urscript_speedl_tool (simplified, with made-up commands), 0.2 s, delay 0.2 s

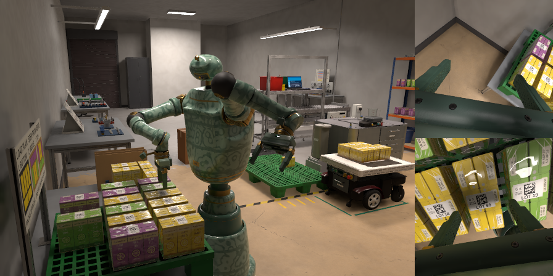R -210 516 1362, 1 100 -1, -37 1 93, 84. L 208 324 1031, -51 66 -55, -73 0 68, 110. Base. Camera 838, 0 22 98, 100 0 0

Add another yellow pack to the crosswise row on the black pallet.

right: speedl(in_tool([-0.002, 0.000, 0.096, 0.00, 0.00, 0.00]), a=5)
right: rq_move(61)
left: speedl(in_tool([0.000, 0.000, 0.000, 0.00, 0.00, 0.00]), a=5)
left: rq_move(0)
set_base([0.000, 0.000, 0.00])
